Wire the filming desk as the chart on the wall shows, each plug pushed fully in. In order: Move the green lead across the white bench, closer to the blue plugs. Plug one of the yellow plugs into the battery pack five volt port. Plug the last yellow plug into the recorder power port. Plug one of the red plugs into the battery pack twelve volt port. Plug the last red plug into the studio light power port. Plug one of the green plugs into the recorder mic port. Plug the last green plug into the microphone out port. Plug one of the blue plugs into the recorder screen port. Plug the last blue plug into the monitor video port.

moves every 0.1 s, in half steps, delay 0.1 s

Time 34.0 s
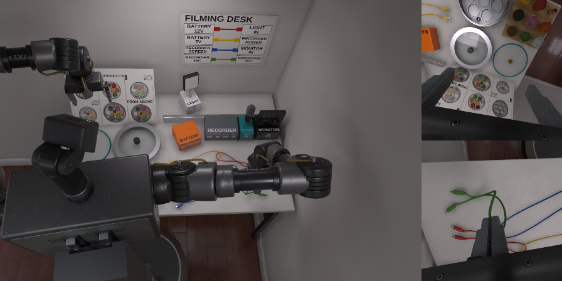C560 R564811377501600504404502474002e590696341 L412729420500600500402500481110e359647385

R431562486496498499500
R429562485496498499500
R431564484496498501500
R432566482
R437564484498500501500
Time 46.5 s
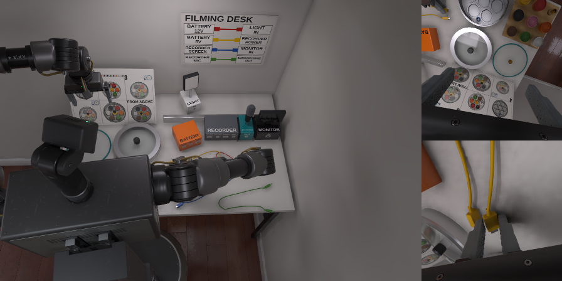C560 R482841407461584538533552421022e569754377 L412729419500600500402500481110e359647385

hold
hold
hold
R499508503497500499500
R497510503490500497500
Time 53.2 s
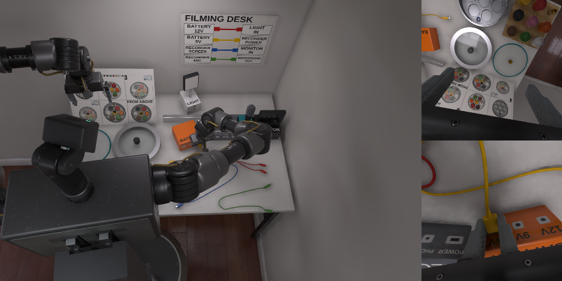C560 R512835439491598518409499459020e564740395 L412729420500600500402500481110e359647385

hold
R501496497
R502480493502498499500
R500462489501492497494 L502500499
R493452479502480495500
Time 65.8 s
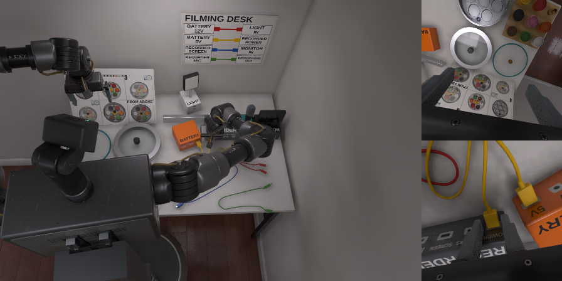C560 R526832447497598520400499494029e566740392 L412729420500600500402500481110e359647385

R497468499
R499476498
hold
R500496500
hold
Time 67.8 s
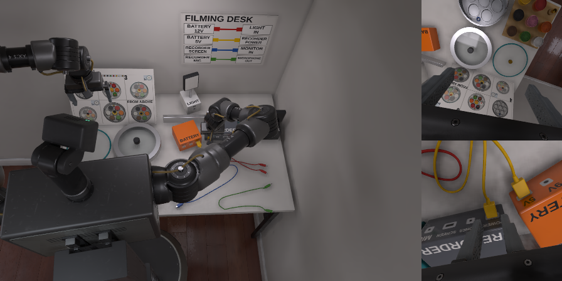C560 R526826447497598520400499494029e565721401 L412729420500600500402500481110e359647385

R512484485500502500500
R525468470497506499504
R542448449497512499500
R555434434498516501500
R565428420498520501497
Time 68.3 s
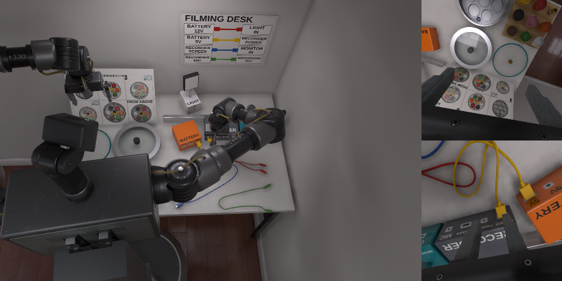C560 R533816437499598519400499502033e574715390 L412729420500600500402500481110e359647385

R567430415498522501500
R570436416499526503500
R574440415499528504500
R577446411499532504500
R578452409501534504500e528504357
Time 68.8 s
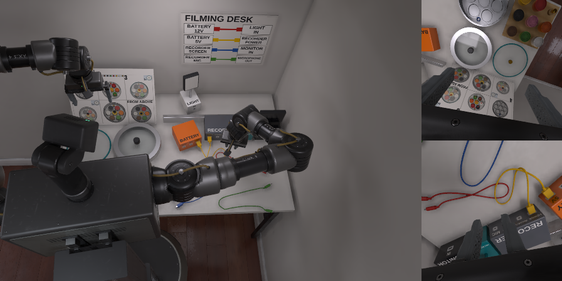C560 R550801418501598519403496522030e586711366 L412729420500600500402500481110e359647385

R581462406503540503500
R581472406504544505500
R587484404505550502500e496496355
R587498404506556500500
R580516408508560499500
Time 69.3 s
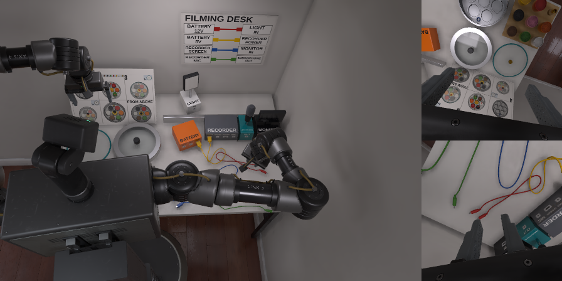C560 R572793393505597522419492558030e590712328 L412729420500600500402500481110e359647385

R573532417509560497500
R564548424511562494500e470526415
R554560430510562492500e473536429
R543572436511562490500e472548444
R534580441510560486500e474558456
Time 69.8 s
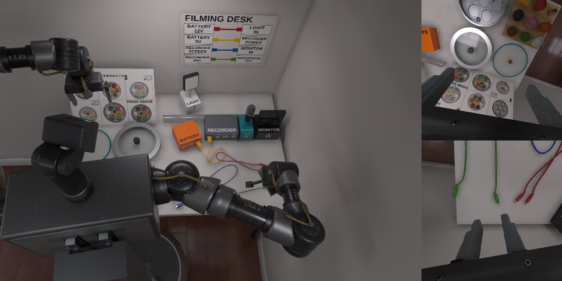C560 R589805373522595523461487591030e584715302 L412729420500600500402500481110e359647385

R528588446509558484500e466584459
R521592450509556484500e457600462
R513586457509550484500
R504574465507542485500
R500554475504530488500
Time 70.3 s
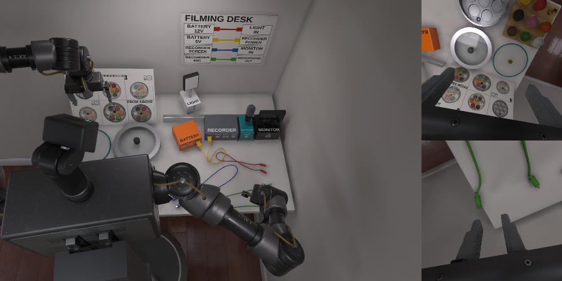C560 R595829359546588513510481598030e572740290 L412729420500600500402500481110e359647385

R498538484502520493500
R499520492501510496500
hold
hold
hold
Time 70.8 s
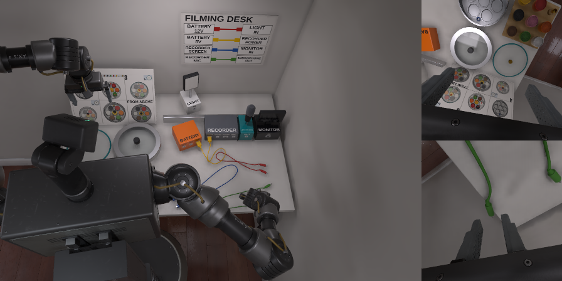C560 R595835356550586509518480596030e569746289 L412729420500600500402500481110e359647385

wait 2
R501502502498500507503
R505506502495500515500
R508510504489498523500
R508512504485498529494e530498549
R507514502483498531500e526502550
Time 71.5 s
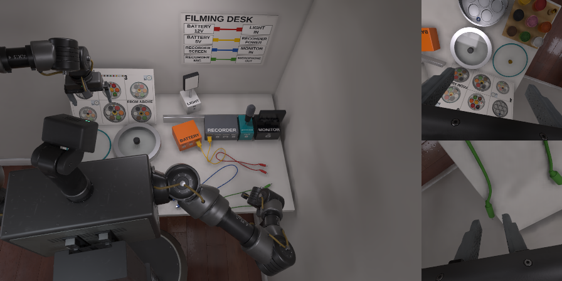C560 R596836357539592505519487597033e573745297 L412729419500600500402500481110e359647385

R507514502485498531500e522502550
R504516501490500520500e513508536
R502520499494500513500e499520522
R501522497e491528510
R500520500e489524504
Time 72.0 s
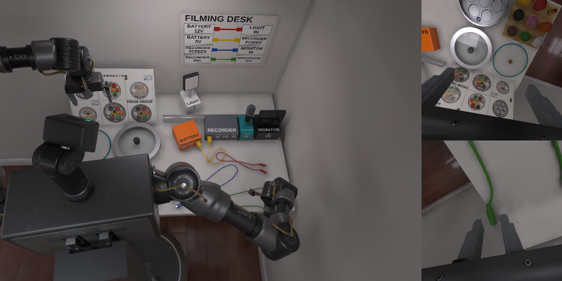C560 R597840357521598496520499598027e576747304 L412729420500600500402500482110e359647385

R499516498e490518501
R500508500
R500504500
hold
hold
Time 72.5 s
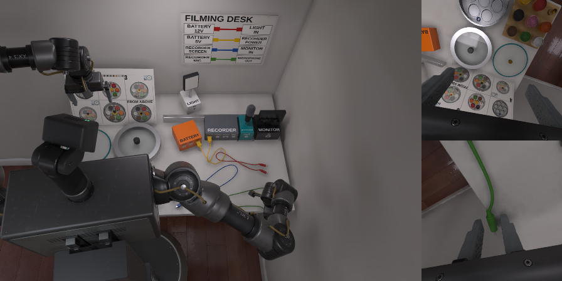C560 R597844357521598496520500598027e574751304 L412729420500600500402500481110e359647385

R498498501500500500473
hold
hold
hold
hold
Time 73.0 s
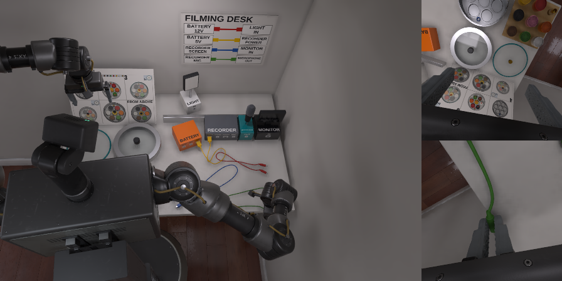C560 R597844357521598496520500598010e574751304 L412729420500600500402500481110e359647385

hold
R501496502
R500490506
R500486513500494500500
R500486519500488500500
R499490526500478500500
R498494530500470500500
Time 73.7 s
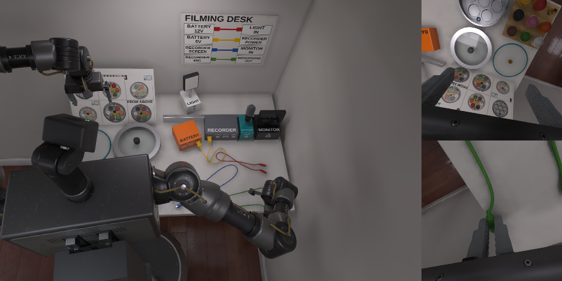C560 R597841360521598497514500599010e575749306 L412729420500600500402500481110e359647385

R499498534500466500500e500508513
R499500534500466500500e493520511
R499500532500466500500e498514511
R499500532500468500500e505502513
R499502528500474500500e505498515
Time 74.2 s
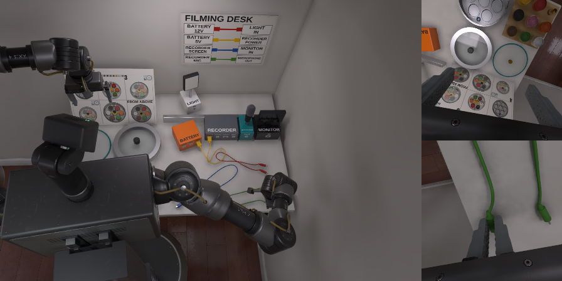C560 R597841368521598503486500599010e575751309 L412729420500600500402500481110e359647385

R499506522500482500500
R501510515500490500500
R500512511
R500508506e495514504
R499506504500500500515e491518499
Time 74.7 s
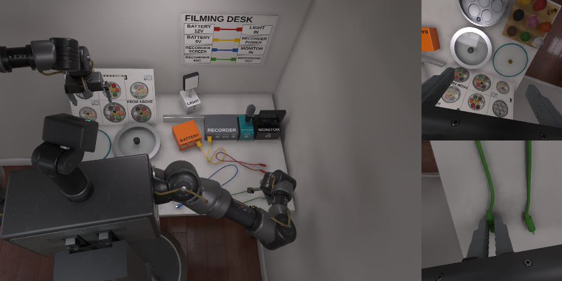C560 R597843373520598505472500596010e576752312 L412729420500600500402500481110e359647386

R500504500500500500514
hold
hold
R498498501
R498492501
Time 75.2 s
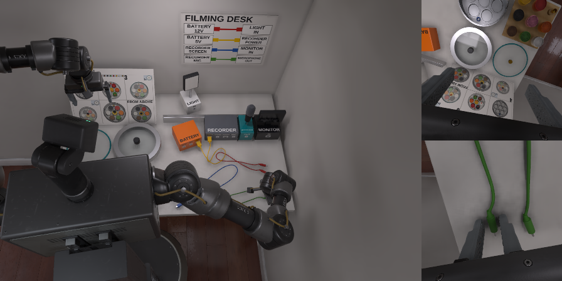C560 R597844374520598506472500596024e575754312 L412729420500600500402500481110e359647385

R500484500
R500474500
R499468498
R500472500
R500480500
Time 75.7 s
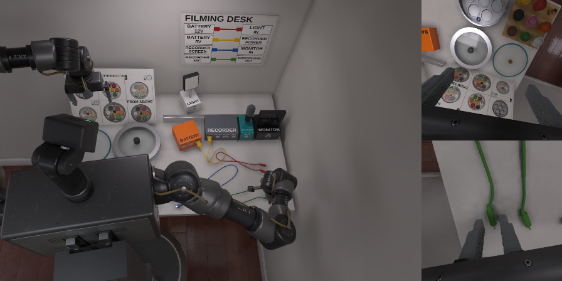C560 R597838374520598506472500596024e577751312 L412729420500600500402500481110e359647385

R500488500
hold
hold
hold
R504486499503490497500
R509470497506480494508
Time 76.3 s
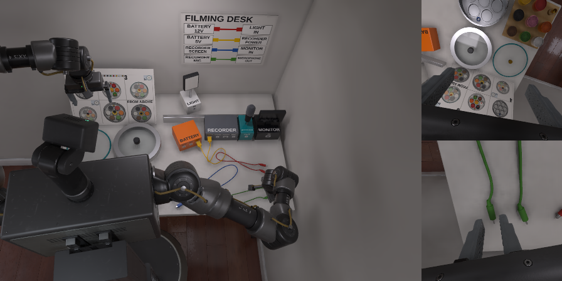C560 R597836374520598506472500596024e577750311 L412729420500600500402500481110e359647385

R515450495511468490500
R520434497514458486500
R525418504516450486500e488462436
R527406516515446488500e493460451
R526400531512444492500
